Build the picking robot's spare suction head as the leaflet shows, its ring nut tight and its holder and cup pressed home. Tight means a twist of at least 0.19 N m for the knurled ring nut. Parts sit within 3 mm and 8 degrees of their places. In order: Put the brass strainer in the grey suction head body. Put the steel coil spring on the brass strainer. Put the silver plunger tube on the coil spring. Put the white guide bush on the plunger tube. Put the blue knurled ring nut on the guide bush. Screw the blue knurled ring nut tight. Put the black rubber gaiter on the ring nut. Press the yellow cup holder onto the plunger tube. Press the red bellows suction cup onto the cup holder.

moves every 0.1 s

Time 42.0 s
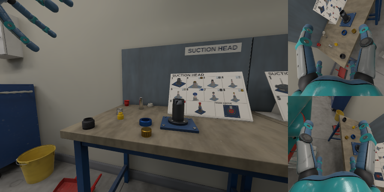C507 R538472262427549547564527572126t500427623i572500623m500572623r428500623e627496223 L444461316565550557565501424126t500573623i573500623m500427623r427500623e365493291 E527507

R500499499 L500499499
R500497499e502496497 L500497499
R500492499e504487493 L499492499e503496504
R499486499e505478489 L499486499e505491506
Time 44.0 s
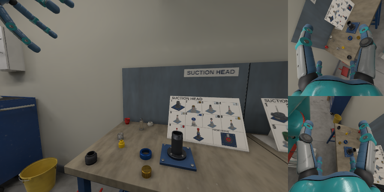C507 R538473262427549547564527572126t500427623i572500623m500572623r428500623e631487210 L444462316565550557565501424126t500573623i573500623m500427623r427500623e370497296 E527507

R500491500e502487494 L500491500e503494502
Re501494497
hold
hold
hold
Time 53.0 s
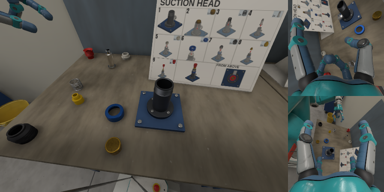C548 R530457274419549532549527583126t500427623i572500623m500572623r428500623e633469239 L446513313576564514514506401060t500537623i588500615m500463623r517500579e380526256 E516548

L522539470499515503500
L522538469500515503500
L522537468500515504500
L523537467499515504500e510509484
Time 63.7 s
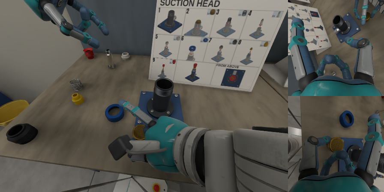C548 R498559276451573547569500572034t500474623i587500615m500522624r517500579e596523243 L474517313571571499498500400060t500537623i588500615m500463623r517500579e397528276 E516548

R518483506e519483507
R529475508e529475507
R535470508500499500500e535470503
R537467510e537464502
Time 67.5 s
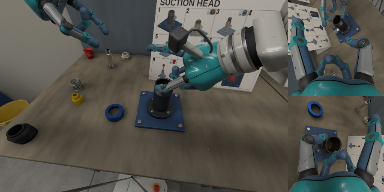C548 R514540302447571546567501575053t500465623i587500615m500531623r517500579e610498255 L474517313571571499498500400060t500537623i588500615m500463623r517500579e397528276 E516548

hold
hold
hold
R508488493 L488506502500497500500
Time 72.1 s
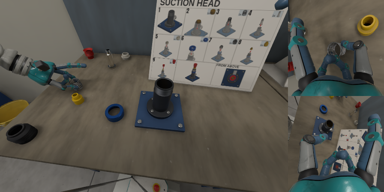C548 R545502292439570536551500586056t500465623i587500615m500534623r517500579e636458231 L429565331562573528540500409032t500524623i588500615m500479624r517500579e388534243 E516548

L499477500e498498503
L500473500
L500481500
hold
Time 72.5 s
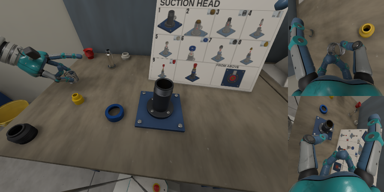C548 R545502292439570536551500586056t500465623i587500615m500534623r517500579e636458231 L429557331562573528540500409032t500523623i588500615m500478624r517500579e386533245 E516548

L500498499
hold
L502498499
L511494496500501500500
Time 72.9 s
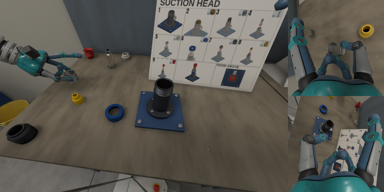C548 R545502292439570536551500586056t500465623i587500615m500534623r517500579e636458231 L430556331562573528540500409032t500523623i588500615m500478624r517500579e386533245 E516548

L524489493500502500500
L536484492500504500500e511505506
L545480492500505500500e515507512
L550477492500505499500e516507516
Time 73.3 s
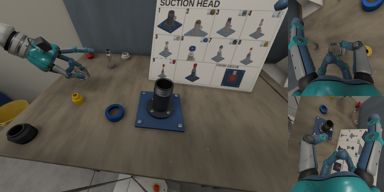C548 R545502292439570536551500586056t500465623i587500615m500534623r517500579e636458231 L446549327564573524535500406032t500523623i588500615m500478624r517500579e390535248 E516548

L550477491500505499500e518506518
L550477489500505500500e520505519
L549477486500505500500e522505519
L547478482500505500500e522505517
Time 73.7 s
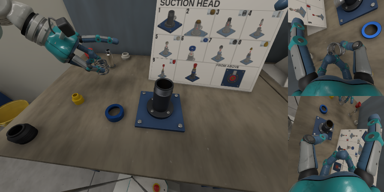C548 R545502292439570536551500586056t500465623i587500615m500534623r517500579e636458231 L467540322565573519528500404032t500523623i588500615m500478624r517500579e399537256 E516548

L546479477500505499500e523505514
L544480472500505499500e524505511
L542481469500505500500e525504508
L540484466500505500500e526504505
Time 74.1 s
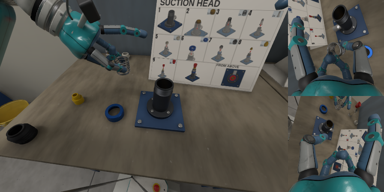C548 R545502292439570536551500586056t500465623i587500615m500534623r517500579e636458231 L486533310566573515521500402032t500523623i588500615m500478624r517500579e409539261 E516548

L538488466499504499500e526505502
L534495475500504499500e524504501
L529500486500503500500e519502502
L517501494e511500501
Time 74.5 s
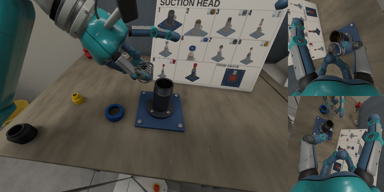C548 R545502292439570536551500586056t500465623i587500615m500534623r517500579e636458231 L500531300567573511517500401032t500523623i588500615m500478624r517500579e419540262 E516548

hold
hold
hold
hold
hold
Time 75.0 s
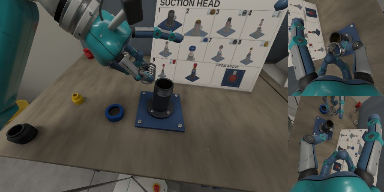C548 R545502292439570536551500586056t500465623i587500615m500534623r517500579e636458231 L500532300567573511517500401032t500523623i588500615m500478624r517500579e420540262 E516548

L508500501
L517502502
L523503504
L524503504e518499505
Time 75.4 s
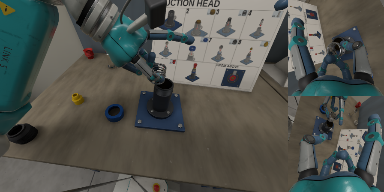C548 R545502292439570536551500586056t500465623i587500615m500534623r517500579e636458231 L507533302567573511517500401032t500523623i588500615m500478624r517500579e424540264 E516548

L518506503
L511508501
L504505500
hold
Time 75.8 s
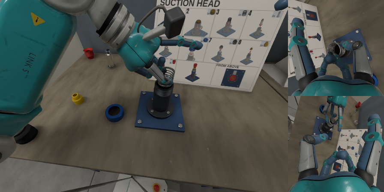C548 R545502292439570536551500586056t500465623i587500615m500534623r517500579e636458231 L512536302567573511517500401032t500523623i588500615m500478624r517500579e427540264 E516548

hold
hold
L499501500
L499506500
L499509499
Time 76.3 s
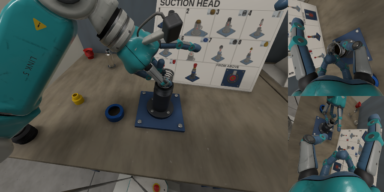C548 R545502292439570536551500586056t500465623i587500615m500534623r517500579e636458231 L511538303567573511517500401032t500523623i588500615m500478624r517500579e426540263 E516548

L499506499
hold
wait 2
Lt500511500m500494500
Lt500509499m500495499
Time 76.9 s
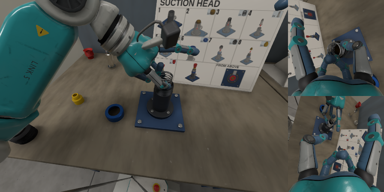C548 R545502292439570536551500586056t500465623i587500615m500534623r517500579e636458231 L511539303567573511517500401034t500524623i588500615m500478624r517500579e425541262 E516548

Lt500508498
Lt500507499m500494499
Lt500503500m500493500
Lt500501501
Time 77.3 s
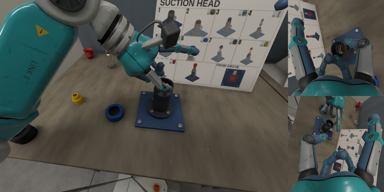C548 R545502292439570536551500586056t500465623i587500615m500534623r517500579e636458231 L511539303567573511517500401050t500535622i588500615m500471623r517500579e425541262 E516548

hold
Lt500499501
hold
Lt500499500
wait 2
L491489498
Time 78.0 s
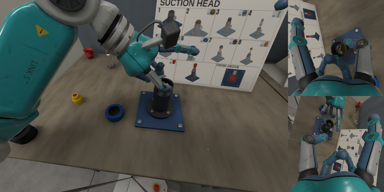C548 R545502292439570536551500586056t500465623i587500615m500534623r517500579e636458231 L511539303567573511517500401052t500533623i588500615m500468623r517500579e425541262 E516548

L480478497e494499503
L471470499500499500500e489497507
L466468504500496500500e477492517
L465473516501494499500e473490520
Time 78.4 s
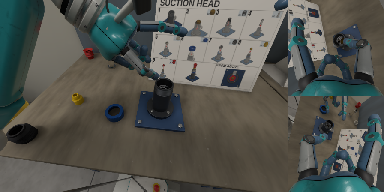C548 R545502292439570536551500586056t500465623i587500615m500534623r517500579e636458231 L500528303567573513519500402052t500533623i588500615m500467623r517500579e420539266 E516548

L465482529501493499500e477491515
L466490536500492499500e481493509
L467494539500492499500e483493506
L467498540501491499500e484494504
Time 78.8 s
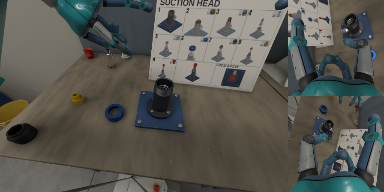C548 R545502292439570536551500586056t500465623i587500615m500534623r517500579e636458231 L485523317566572521530500405052t500533623i588500615m500467623r517500579e411535271 E516548

L468501540501491499500e484494503
L468505539500492500500e485495502
L467507539501492500500e487495501
L467509538501491499500e489496500
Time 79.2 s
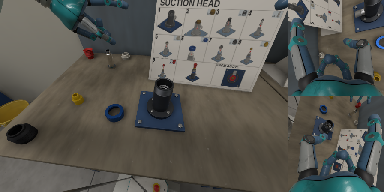C548 R545502292439570536551500586056t500465623i587500615m500534623r517500579e636458231 L472525335564571530542500409052t500533623i588500615m500467623r517500579e405533272 E516548

L468512538501491499500e490497500
L469515537501491499500e493497501
L470517536501491499500e495497501
L472522536501491499500e498498502
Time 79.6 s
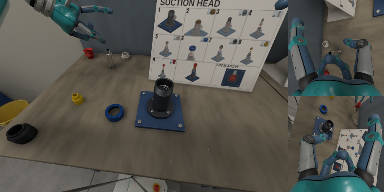C548 R545502292439570536551500586056t500465623i587500615m500534623r517500579e636458231 L458531352561569539553500415052t500533623i588500615m500467623r517500579e401531273 E516548

L477526534501492500500e502499503
L488527527500493500500e507501502
L498523519500494499500e509503501
L502513509
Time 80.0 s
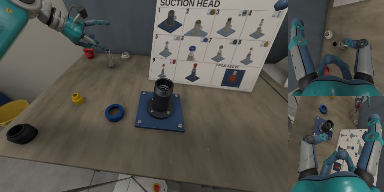C548 R545502292439570536551500586056t500465623i587500615m500534623r517500579e636458231 L452542364558568545562499421052t500533623i588500615m500467623r517500579e403532274 E516548

L501504502
hold
L500499499
L501500500
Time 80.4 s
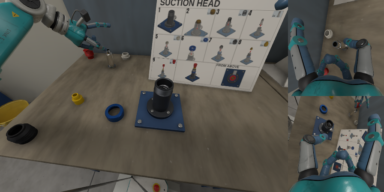C548 R545502292439570536551500586056t500465623i587500615m500534623r517500579e636458231 L452543365557568545562499422052t500533623i588500615m500467623r517500579e404532274 E516548

L505506506
L509512511
L509516510
L506515506
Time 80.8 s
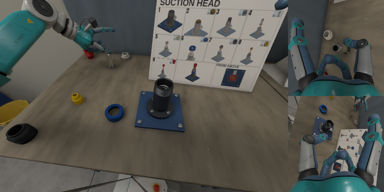C548 R545502292439570536551500586056t500465623i587500615m500534623r517500579e636458231 L456549369557568545562499422052t500533623i588500615m500467623r517500579e406532276 E516548

L503509502
hold
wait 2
Lt500491501m500505501
hold
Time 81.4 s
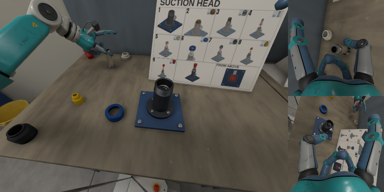C548 R545502292439570536551500586056t500465623i587500615m500534623r517500579e636458231 L456551370557568545562499422050t500532623i588500615m500468623r517500579e407532276 E516548

Lt500491501m500505501
Lt500490499m500505501
Lt500492499m500505501
Lm500505501
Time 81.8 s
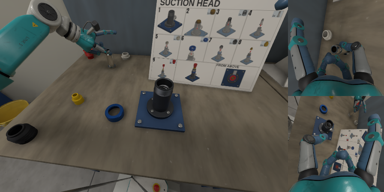C548 R545502292439570536551500586056t500465623i587500615m500534623r517500579e636458231 L456551370557568545562499422032t500519623i588500615m500474625r517500579e407532276 E516548

Lm500506500
Lm500507500
Lm500507499
Lm500508499
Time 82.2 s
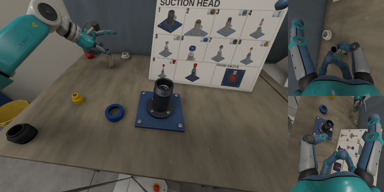C548 R545502292439570536551500586056t500465623i587500615m500534623r517500579e636458231 L456551370557568545562499422023t500517623i588500615m500481625r517500579e407532276 E516548

Lm500508498
hold
L500498500t500499500m500508497
L500493500t500498499m500508497
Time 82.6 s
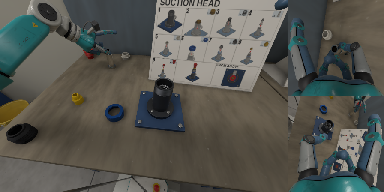C548 R545502292439570536551500586056t500465623i587500615m500534623r517500579e636458231 L456551370557568545562499422019t500518624i588500615m500485624r517500579e407532276 E516548

L500485500t500496499e501499502
L500476500t500494498e500497505
L500472499t500493497e498495507
L500480499t500492496
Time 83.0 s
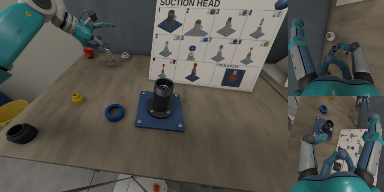C548 R545502292439570536551500586056t500465623i587500615m500534623r517500579e636458231 L456543370557568546562500422018t500518624i588500615m500486624r517500579e407530278 E516548

L499491499
hold
hold
L501497497
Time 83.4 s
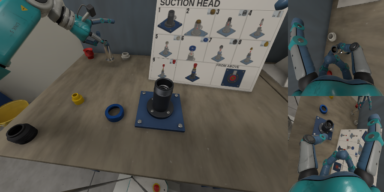C548 R545502292439570536551500586056t500465623i587500615m500534623r517500579e636458231 L456541370557568545562499422018t500516623i588500615m500485625r517500579e407530279 E516548

L503496494501501500500
L507493488501503500500
L510489482500505500500
L514483476500508500500
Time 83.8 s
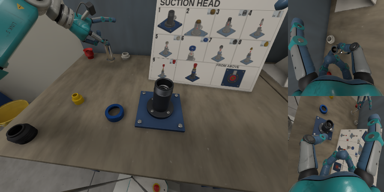C548 R545502292439570536551500586056t500465623i587500615m500534623r517500579e636458231 L459538365559568543559500419018t500516623i588500615m500485625r517500579e406531277 E516548

L517479471500509500500e500502496
L519477466500510500500e501503496
L521476463500511500500e500502497
L521475461500512500500e500501498
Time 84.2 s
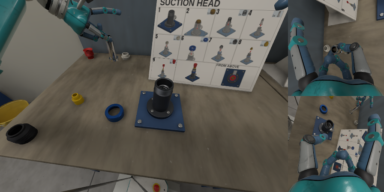C548 R545502292439570536551500586056t500465623i587500615m500534623r517500579e636458231 L467530351564568535547501412018t500516623i588500615m500485625r517500579e406532276 E516548

L521475460500512499500
L520477459499512499500
L520479458499512500500
L520481458500512500500e506502500
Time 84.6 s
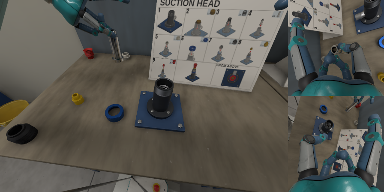C548 R545502292439570536551500586056t500465623i587500615m500534623r517500579e636458231 L476521333570568522531500405018t500516623i588500615m500485625r517500579e406532276 E516548

L521483457500511500500e509504499
L522486457500511499500e510504499
L522489458500512499500e511504499
L523494463500511500500e508501501
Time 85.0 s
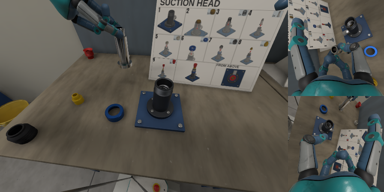C548 R545502292439570536551500586056t500465623i587500615m500534623r517500579e636458231 L485516314573568511514500401018t500516623i588500615m500485625r517500579e410533275 E516548

L523497469500509500500e501496506
L521500477500508500500e501497506
L517501484500506500500
L512501491500504499500
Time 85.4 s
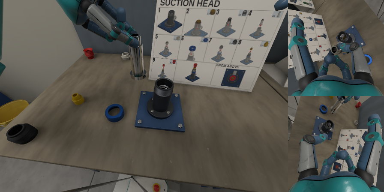C548 R545502292439570536551500586056t500465623i587500615m500534623r517500579e636458231 L494516304573568502503500400018t500516623i588500615m500485625r517500579e412532277 E516548

L507500495
L503500498499501500500
hold
hold
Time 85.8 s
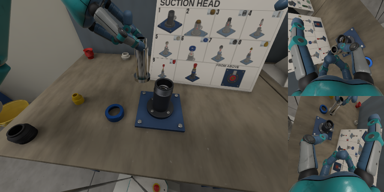C548 R545502292439570536551500586056t500465623i587500615m500534623r517500579e636458231 L496517303573568500501500400018t500516623i588500615m500485625r517500579e413533277 E516548

hold
L503499499
L506499499
L512500499
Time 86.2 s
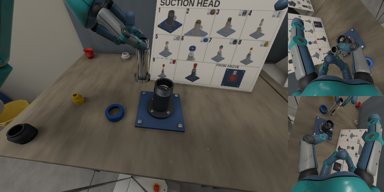C548 R545502292439570536551500586056t500465623i587500615m500534623r517500579e636458231 L498517303573568500501500400018t500516623i588500615m500485625r517500579e414533278 E516548

L516501499
L520501499
L522503499
L519504499e515502500
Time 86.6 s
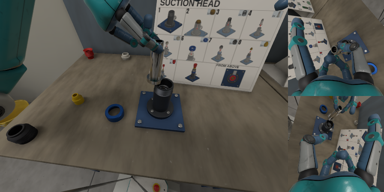C548 R545502292439570536551500586056t500465623i587500615m500534623r517500579e636458231 L506518303573568500501500400018t500516623i588500615m500485625r517500579e419532280 E516548

L515504499e512503498
L510502499
L506501500
hold
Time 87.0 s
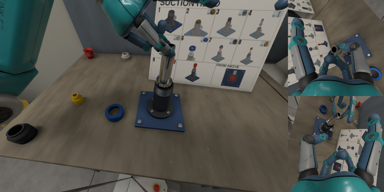C548 R545502292439570536551500586056t500465623i587500615m500534623r517500579e636458231 L511520303573568500501500400018t500516623i588500615m500485625r517500579e423533279 E516548

L500499499
hold
hold
hold
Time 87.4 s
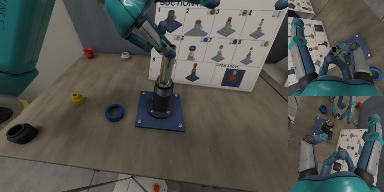C548 R545502292439570536551500586056t500465623i587500615m500534623r517500579e636458231 L511520302573568500501500400018t500516623i588500615m500485625r517500579e423533279 E516548

L499499500
L499501500
L499502500
L500505500
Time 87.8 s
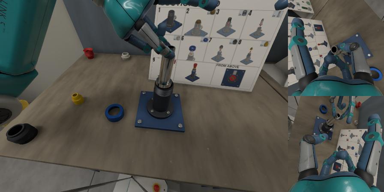C548 R545502292439570536551500586056t500465623i587500615m500534623r517500579e636458231 L511521303573568500501500400018t500516623i588500615m500485625r517500579e423533279 E516548

L500508500
L499509500
L499511499
L499511499t500504503
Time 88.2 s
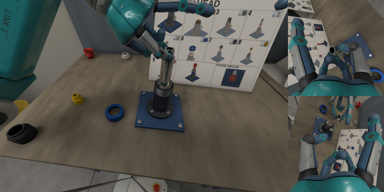C548 R545502292439570536551500586056t500465623i587500615m500534623r517500579e636458231 L511523303574567501501501400018t500513621i588500615m500482626r517500579e421534277 E516548

L499512498t500509505
Lt500510505
Lt500507503
Lt500500499
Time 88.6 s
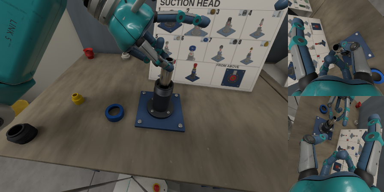C548 R545502292439570536551500586056t500465623i587500615m500534623r517500579e636458231 L511527303573568501501500400020t500523626i588500615m500490623r517500579e420535276 E516548

Lt500493496m500503499
Lt500490494
Lt500490494m500499500
Lt500508499m500495500
